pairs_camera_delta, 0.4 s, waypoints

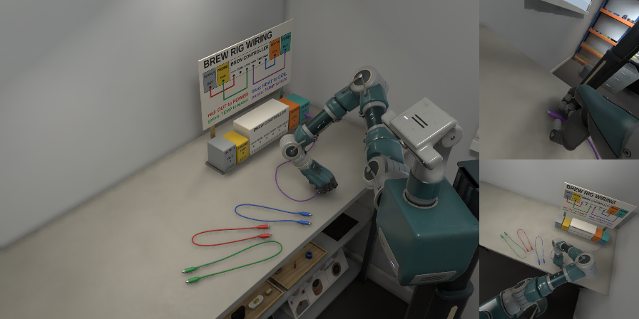R 297 100 1740, 15 62 77, 86 31 -42, 11, tips 17 29 107, 18 66 108, 6 43 74, -10 40 66, -21 39 59. Base. Camera 1161, -1 -79 -62

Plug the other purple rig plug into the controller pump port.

position x=+0 y=+9 z=+7 rotation rx=+0.1 ry=-0.1 rz=+0.1 grip=+1 thumb thumb_x=+0 thumb_y=+0 thumb_z=+0 index index_x=+0 index_y=+0 index_z=+0 middle middle_x=+0 middle_y=+1 middle_z=-1 ring ring_x=+0 ring_y=+0 ring_z=+0 little little_x=+0 little_y=+0 little_z=+0 | base forward=+0 left=+0 turn_left=+0.0
